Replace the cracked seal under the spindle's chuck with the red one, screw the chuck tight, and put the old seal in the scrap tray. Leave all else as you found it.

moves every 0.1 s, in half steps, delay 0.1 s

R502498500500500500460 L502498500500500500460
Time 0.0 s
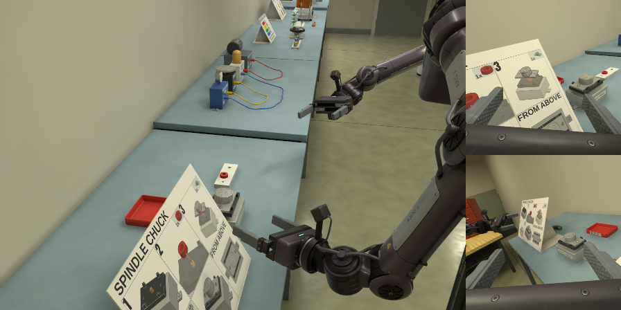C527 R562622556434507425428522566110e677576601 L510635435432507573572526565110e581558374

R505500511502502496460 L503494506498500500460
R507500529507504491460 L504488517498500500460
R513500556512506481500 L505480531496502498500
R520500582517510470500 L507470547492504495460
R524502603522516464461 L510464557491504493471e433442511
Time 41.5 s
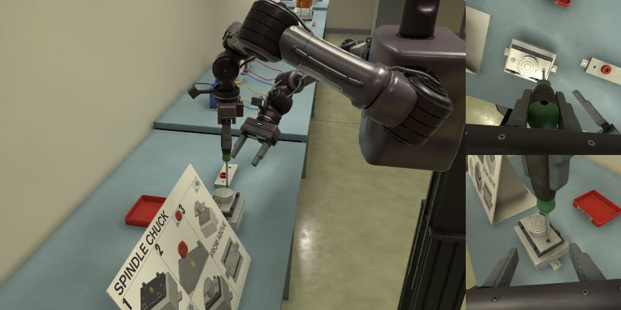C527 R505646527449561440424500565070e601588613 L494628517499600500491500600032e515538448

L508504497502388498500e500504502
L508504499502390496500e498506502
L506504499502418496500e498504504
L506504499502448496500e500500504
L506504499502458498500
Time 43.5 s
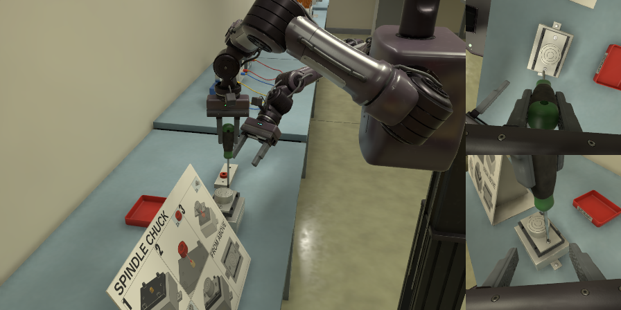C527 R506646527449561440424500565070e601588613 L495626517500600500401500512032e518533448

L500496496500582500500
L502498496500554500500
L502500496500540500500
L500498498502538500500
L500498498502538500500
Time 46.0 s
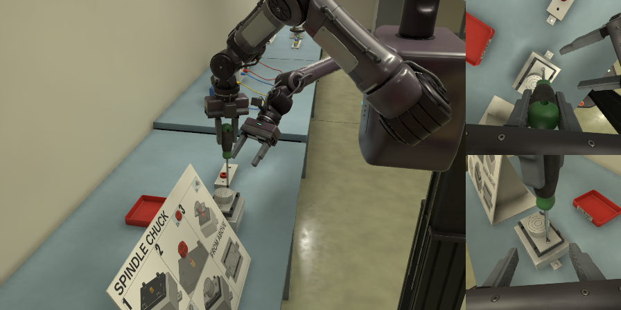C527 R505646527449561440424500565070e601589613 L494626518500600500599500516032e528522454

L504498498500616500500e500504504
L504498498500604500500e498504504
L502498498500588500500e494506501
L502506496500554500500
L502516496500520500500
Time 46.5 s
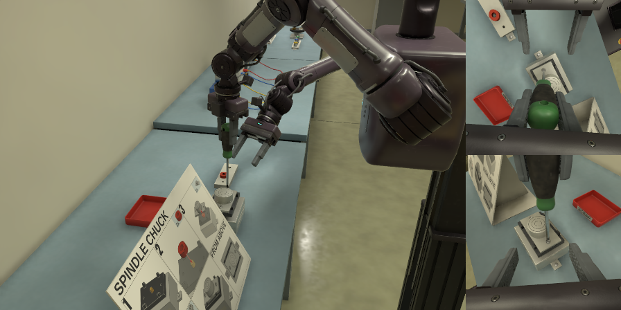C527 R506646527449561440424500565070e601588613 L495626519500600500565500424032e528522454

L502514496
hold
hold
hold
L500504498500452498500
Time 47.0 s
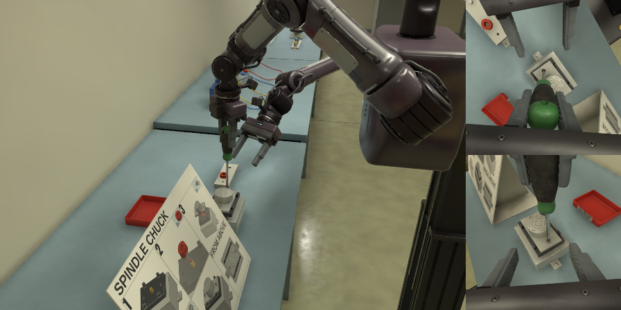C527 R506646527449561440424500565070e601588613 L495628518499600500558500418032e527523455

L500504498500402500500
L500504496502386500500
L501504494502386500500
L501504494502386498500
L501504494500384498500
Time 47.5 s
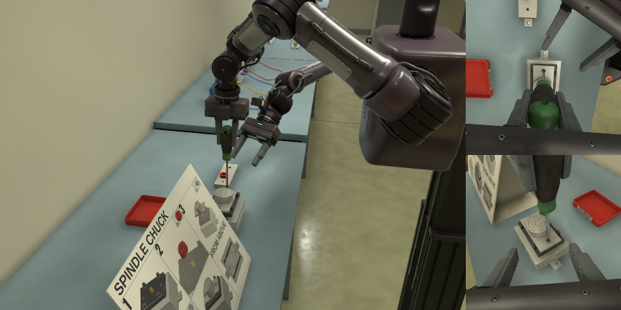C527 R506646527449561440424500565070e601589613 L494628519499600500599501484032e522529452

L503504494500384498500
R502498498 L505504494500386498500
L505504494500386498500
L505504494500384498500e488524499
L507504495500384498500e494512499
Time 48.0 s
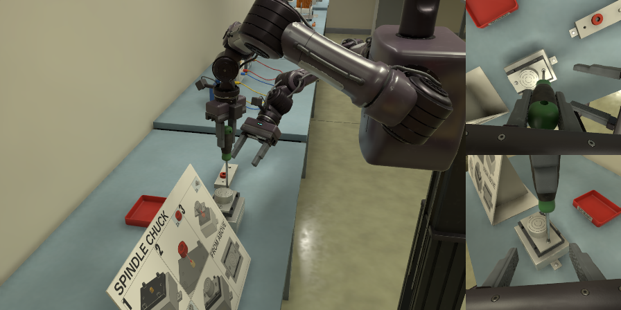C527 R506646527449561440424500565070e601588613 L494628518499600500560501580032e516537449

L507504495500386498500e498506500
L507504495500386498500e500502502
L506504497502386496500e498506502
L506504497502386496500e498506502
L508504499502384498500e500504504
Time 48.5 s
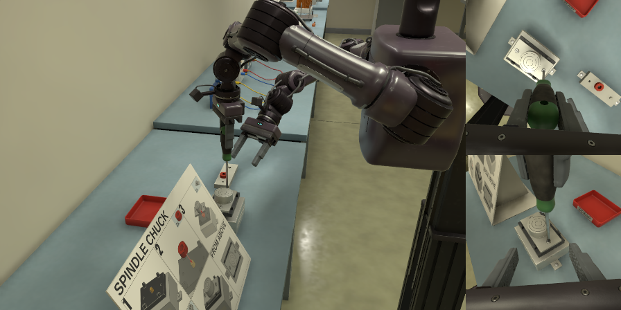C527 R506646527449561440424500565070e601588613 L494628517499600500456500590032e515538448

L508504499502384498500e498506504
L508504499502386498500e498506504
L506504501502386496500e498506502
L506504501502386496500e496510502
L506504501502386498500e498506502
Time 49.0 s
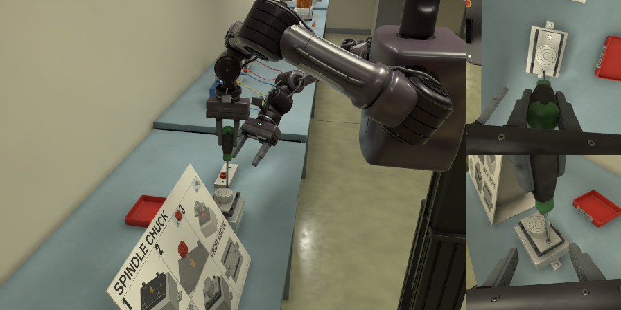C527 R506646527449561440424500565070e601588613 L495628517499600499400499503032e515537448

L506504501502392498500
L504496500502434498500
L502486498502486498500
L502486498502544498500
L504492496502592498500
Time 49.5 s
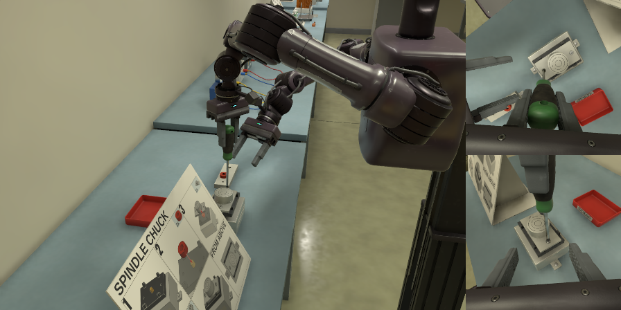C527 R505646528449561440424500565070e601589613 L495627518500600499422499438032e515539448

L503496494500612500500
L500498496500614502500e519470512
L498498496500616500500
L498498496500616500500
L500498496502616500500e523472512
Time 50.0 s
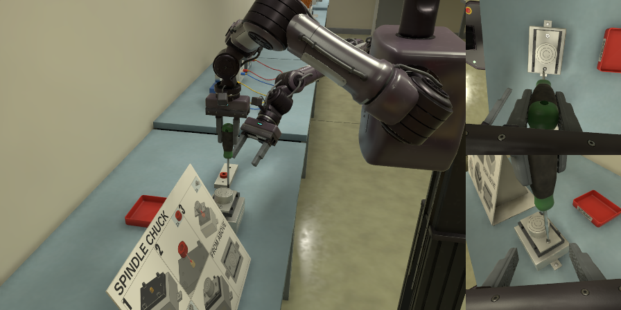C527 R506646527449561440424500565070e601588613 L495626517500600499406500534032e519532449

L500498496502614500500
L500498498500614502500
L500498500500616502500
L500498500500616500500e528476523
L500498498500616500500e522482518
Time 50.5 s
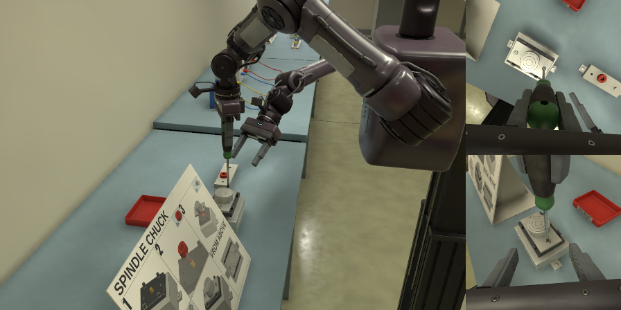C527 R506646527449561440424500565070e601588613 L494626518500600500489500599032e525524452

L500498498502616500500e509494511
L500498498502614500500e498504504
L502498498500614500500e494510503
L502498500500616500500e495508506
L504498500500616500500e499504508
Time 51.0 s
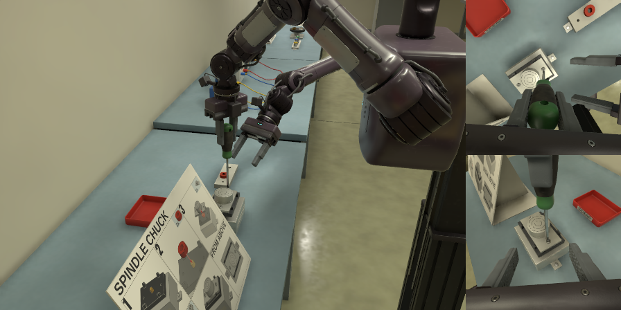C527 R506646527449561440424500565070e601589613 L494626518500600500584500553032e528522454

L504498500500616500500e501502508
L504498498500616500500e499504506
L504498498500614500500e496506502
L504498496500602500500e494508501
L504500496500582500500e494508501
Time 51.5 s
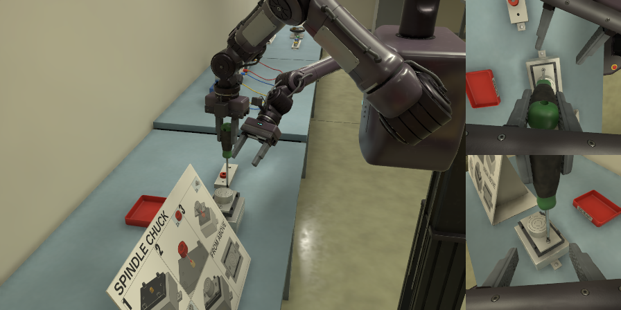C527 R506646527449561440424500565070e601588613 L495626519500600500585500447032e528522454

L502508496500548500500e490514503
L502516498e485518505
L502510498
hold
hold
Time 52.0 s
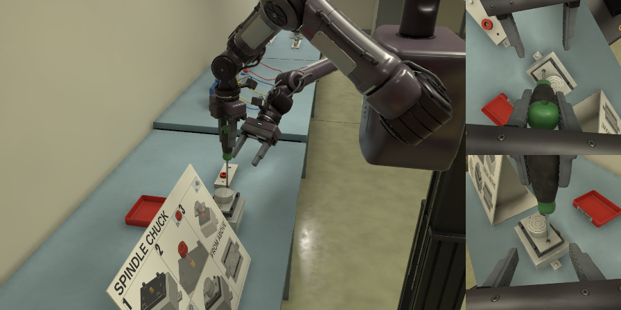C527 R506645527449561440424500565070e601588613 L495628519500600500558500419032e526524454

hold
L500504498500452500500
L500504498500404500500
L500504496502386500500
L501504494502384500500
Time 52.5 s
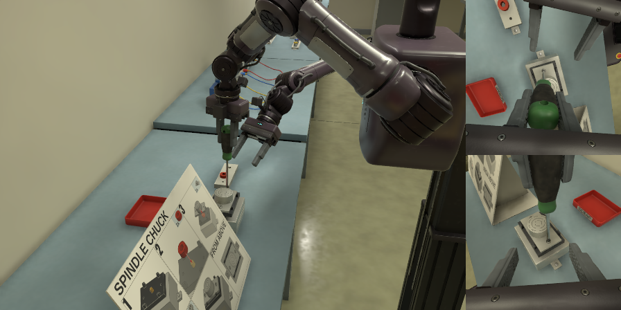C527 R506646528449561440424500565070e601588613 L495628519499600499588500453032e524527453

L501504494502386498500
L501504494502386498500
L503504494500384498500
L503504494500384498500
L505504494500386498500e484530496
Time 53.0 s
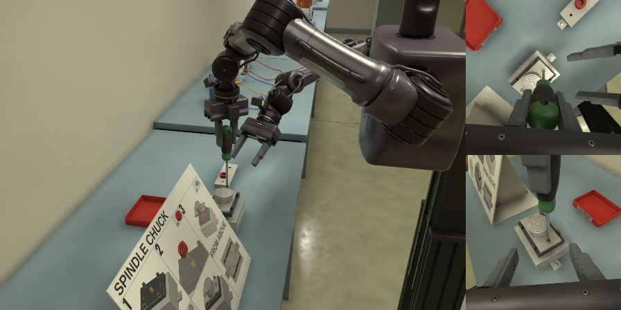C527 R506646527449561440424500565070e601588613 L494628518499600500582501557032e517535449

L505504494500386498500e494514501
L507504495500384498500e500504504
L507504495500384498500e498508502
L507504495500386498500e498506502
L506504497502386496500e500502502
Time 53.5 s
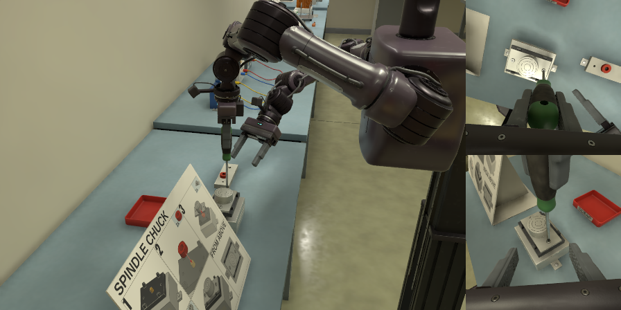C527 R506646527449561440424500565070e601589613 L494628517499600500487500599032e515538448

L508504497502386496500e498504504
L508504499500386498500e499504506
L508504499502386498500e498506504
L508504499502384498500e496510500
L506504501502384496500e498506504
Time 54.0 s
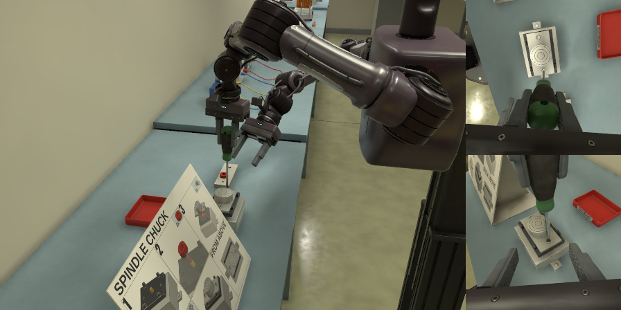C527 R506646527449561440424500565070e601588613 L495628517498600499406499535032e515537448

L506504501502386496500e500502504
L506504503502386498500e498508502
L506502503502394498500
L504494500502434498500
L504486498504484498500
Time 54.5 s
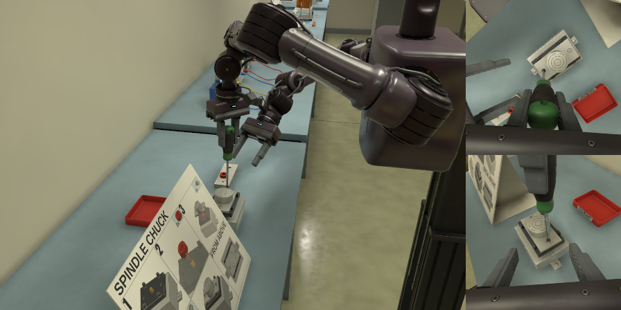C527 R506646527449561440424500565070e601589613 L495628518499600499421498439032e515539449

L504486498502544498500
L503494494502592500500
L502498496500612500500
L498498496500616502500
L498498496500616502500e519470512
